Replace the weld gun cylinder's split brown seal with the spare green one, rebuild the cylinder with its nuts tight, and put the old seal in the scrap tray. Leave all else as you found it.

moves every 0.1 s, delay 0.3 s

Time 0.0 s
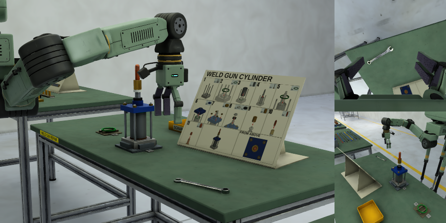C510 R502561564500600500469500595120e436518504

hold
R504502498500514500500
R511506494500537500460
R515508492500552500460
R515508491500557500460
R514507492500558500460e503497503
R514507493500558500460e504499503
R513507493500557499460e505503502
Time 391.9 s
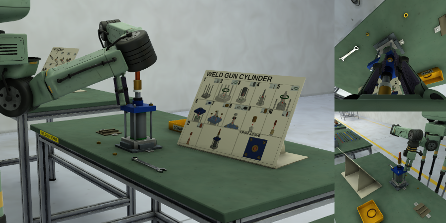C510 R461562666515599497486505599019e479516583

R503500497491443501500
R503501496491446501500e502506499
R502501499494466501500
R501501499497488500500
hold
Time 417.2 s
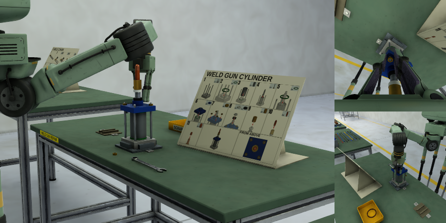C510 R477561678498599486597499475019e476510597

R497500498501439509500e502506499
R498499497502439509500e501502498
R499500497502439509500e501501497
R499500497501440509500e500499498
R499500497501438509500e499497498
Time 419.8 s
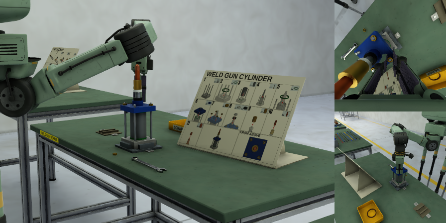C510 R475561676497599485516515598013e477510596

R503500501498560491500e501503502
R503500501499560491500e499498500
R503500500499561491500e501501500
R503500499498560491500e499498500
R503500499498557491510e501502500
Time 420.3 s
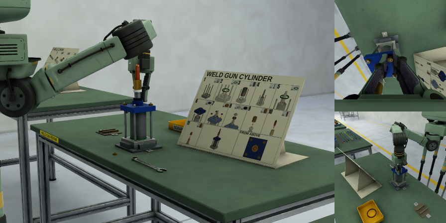C510 R476562678497599485596507529013e476509597

R502500499499537494506
R501500500500514498500
hold
R499500500500496500500
R498501500500475503500
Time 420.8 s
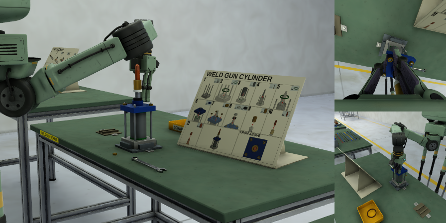C510 R478562677497599486578493437017e476509596

R497500501501453507500
R497500501501441509500
R497500500501440509500
R497500500501440508500
R497500499502438509500e502505500
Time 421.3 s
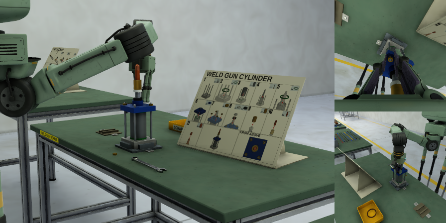C510 R477562678497599486594498466019e477512597

R498500498502439509500e501502498
R498500497501439509500e499497497
R498500498501440509500
R499499498501440509500e500499497
R500500497502439509500e501501497
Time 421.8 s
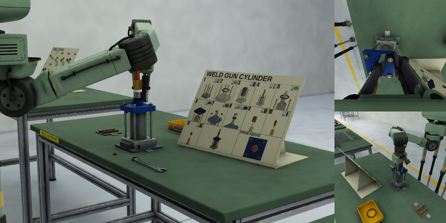C510 R476561677498599486571512569019e480518597

R501499496502439509500e499495495
R501500497501438509500e500500497
R502499498501443508491e498495497
R501500499501463505500e498494498
hold
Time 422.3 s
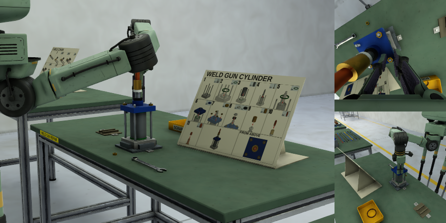C510 R475561676497599486469513594019e480518596

R500500500500498500500
R500500500500504500500
R499500501499525497497
R499501502499547493497
R499501503498559491506
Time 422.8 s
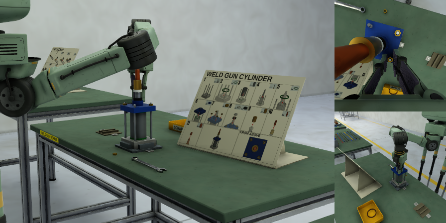C510 R476561675498599486424507564013e479516595

R499501503499560491500
R500501503499561491500e495490502
R500500503499560491500e500500502
R501500503498560491500e500501503
R502500502498560491500e500500503
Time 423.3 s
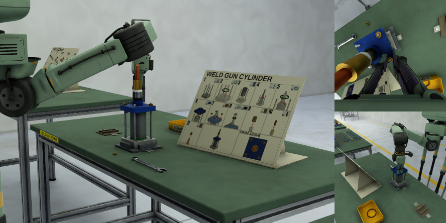C510 R475561676497599486493514599013e476509595

R502500502499561491500e499498501
R503500501499561491500e500500501
R503500501499560491500e499498500
R503500500498562491500e501502501
R503500499499562491500
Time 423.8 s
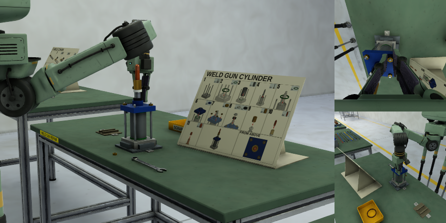C510 R476562677498599485587509549013e476509596

R503500499499558491500e501502499
R502500499499537494500
R501500500499514498500
Re501503501
hold
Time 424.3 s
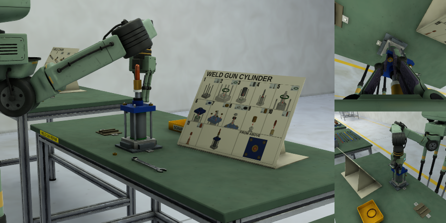C510 R478562677497599486584495445013e476509596

hold
R500500500500500500510
R500500500500500500506
hold
hold
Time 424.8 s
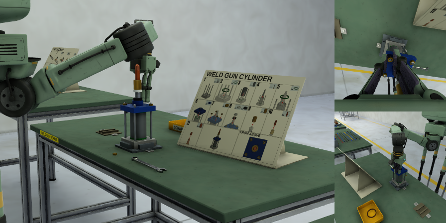C510 R478562677497599486576493436013e476510596

R500500500500496500500
R499500501501475503500
R497501501501453507500
R497501501501442509500
R497500500501440509500
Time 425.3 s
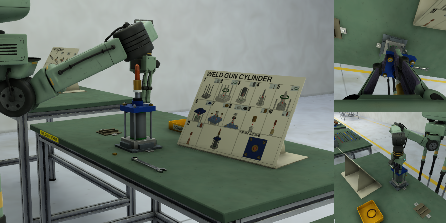C510 R478562677497599486577493437019e476510596

R497500500502439509500e504511501
R497500499502439509500e501503499
R497500498501439509500e499497498
R498499497501439509500e500499498
R499499497502440508500e502504498
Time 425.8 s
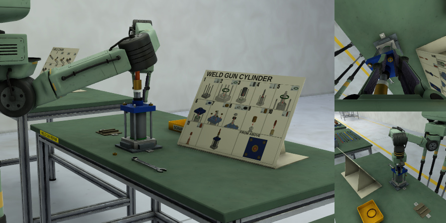C510 R476562678497599486595507530019e479518598

R500500497502440509500e500499497
R500500497501439509500e500500498
R500499497501439509500e499497498
R501500497502438509500e501501498
R502500498502443508491e499496497
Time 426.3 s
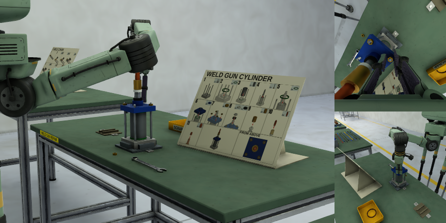C510 R476562676497599486513514598019e480518596

R501500499501464505500
R500500499500486502500
R500500500
R500500500500504499500
R499500501499525496497
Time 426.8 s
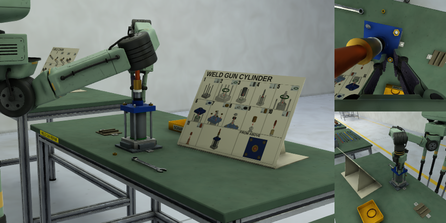C510 R476561675497599486425507566014e479517595

R499500502499548493497
R499500503498559492506e491478500
R499500503499561491500
R500500503498560491500e495490502
R501500503498562491500e497495502
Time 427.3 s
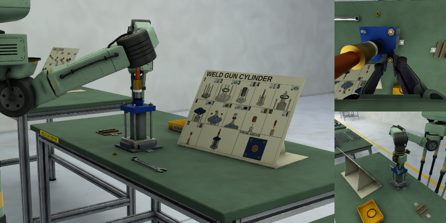C510 R476562675497599486450511586013e478514595

R501500503498561491500e500501503
R502500502499560490500e500500502
R502500502499560491500e501502501
R503500501499560491500e500499501
R503500501498561491500e500500501
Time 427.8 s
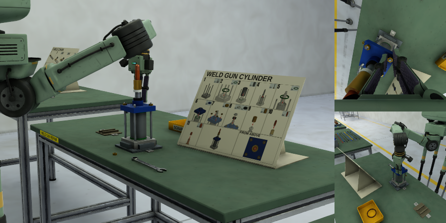C510 R476562677497599485557514581013e476509596

R503500500498562491500e501502501
R503500499498561491500e500501500
R503500499499557491510e499498499
R502500499499536494506
hold
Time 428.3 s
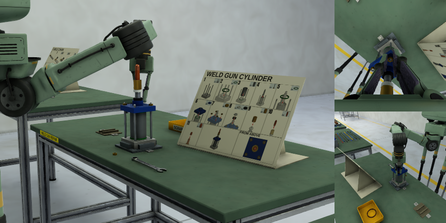C510 R477562678497599485599501485013e476509597

hold
R499500500500496500500
R498500501501475503500
R498500501501453507500
R497501501501442509500
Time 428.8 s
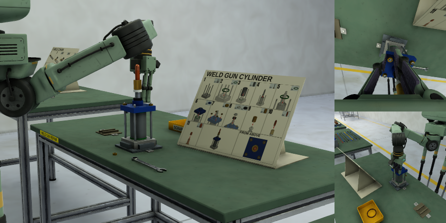C510 R478562677497599486576493436019e476508596

R497501500501440509500
R497500500502438509500
R497499499502440509500e503507501
R497500498501440509500e501503500
R498500498501440508500e499497498
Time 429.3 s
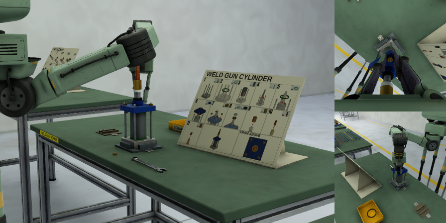C510 R477562678497599486599504509019e479516597

R499500498501438509500e500501498
R499499497501439509500e500499497
R500500497501439509500e501502497
R501499497502439509500e500498496
R501500497502440509500e500500497
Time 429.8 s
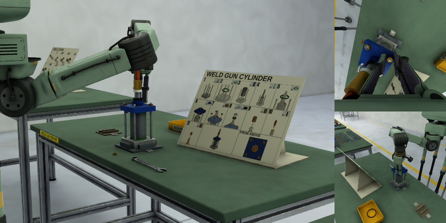C510 R476562677498599486535514593019e479518597

R501500497501443508500e500500498
R501500498501464505500
R501500500500487502500
hold
hold
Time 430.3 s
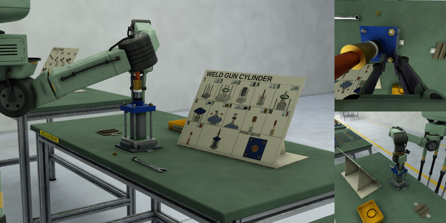C510 R476562675498599486432509573019e480518595

R500500500500500500491
hold
hold
hold
R500500500500504499500
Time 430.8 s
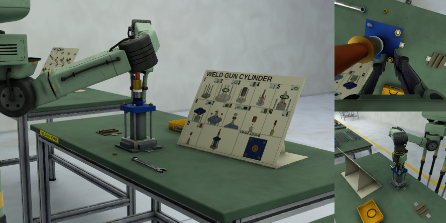C510 R476562675497599486424507564018e480518595

R499500501499525496497e496489499
R498500501499547493497
R498500502499559492506
R499500503499561491500
R500500503498561491500
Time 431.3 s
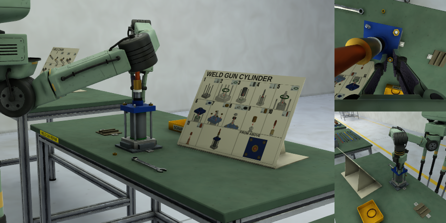C510 R476562675498599486433509574013e479517595

R500500503498561491500e496491503
R501500503499561491500e501503502
R502500502499561491500e500501502
R502500502499560491500e500501502
R502500502498560491500e499498502
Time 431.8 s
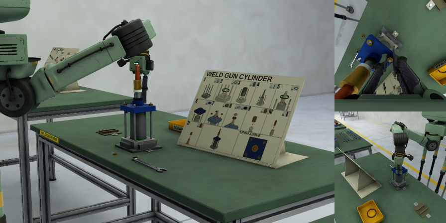C510 R476562677497599485536515592013e476508596

R503500501498561491500e501502502
R503500500499560491500e499498500
R503500500499560491500e501501499
R503500499499556492510
R502500499499537494506
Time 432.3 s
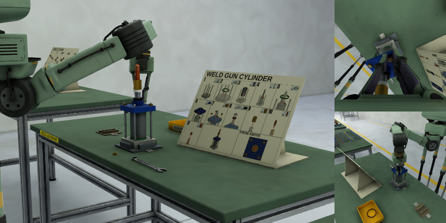C510 R477562678497599485600504506013e476509597

R501500500499514497500
hold
R500500500500496501500
R498500500501475504500
R497500501501453507500
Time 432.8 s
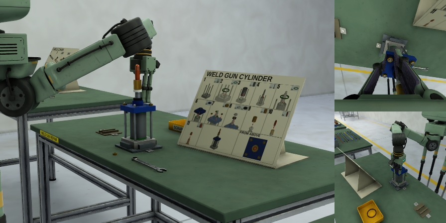C510 R478562677498599486576492435019e475507596

R497501501501441508500
R497500500502439509500
R497500499502438509500
R498500499501440509500e504512501
R497500499501439509500e501504501
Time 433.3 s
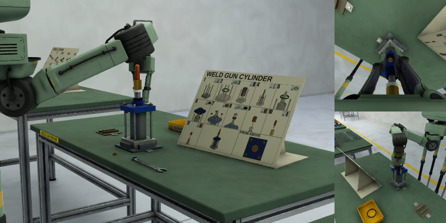C510 R477562678498599485599500485019e477512597

R497499498501439509500e501503499
R497500497501439509500e500500498
R499500497501440509500e500500497
R500500497501439509500e500499497
R501500497502439509500e501501497
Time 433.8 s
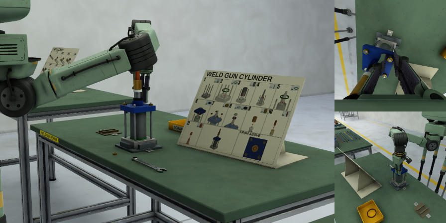C510 R476562677497599486554513583019e480518597

R501500497502439509500e500498496
R502500497501443508491
R501500499500464505500
hold
hold
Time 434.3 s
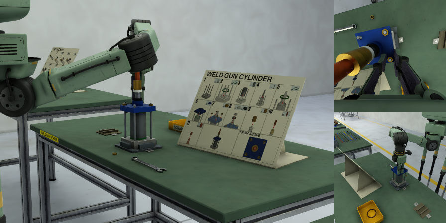C510 R476562675497599486448511585019e480518595

R500500500500504499500
R499500501500525496500
R499500502499547493497e494483498
R499500502499558492506
R499501503498561491500
